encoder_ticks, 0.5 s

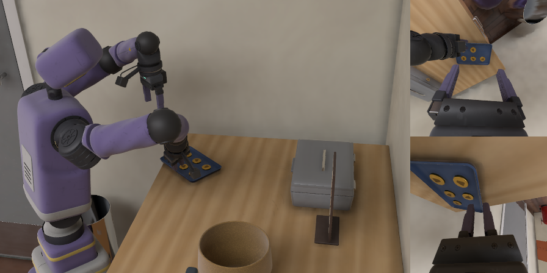R joints -46 132 34 125 95 -25 -36, 354 -103 49, 22 45 -87, -96 -8 -28, 15. L joints 114 2 -66 82 -76 116 -93, 324 -50 247, 0 0 -100, 0 100 0, 68. Torso joints 269. Camera -287 -1362 950, 44 75 -50, 84 -54 -6
1522,3547,2431,3468,3132,1765,1643,15,3346,2068,1294,2979,1182,3362,986,68,269

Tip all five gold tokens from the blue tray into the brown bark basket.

1464,3554,2424,3430,3119,1798,1612,15,3346,2069,1294,2979,1182,3362,986,68,269
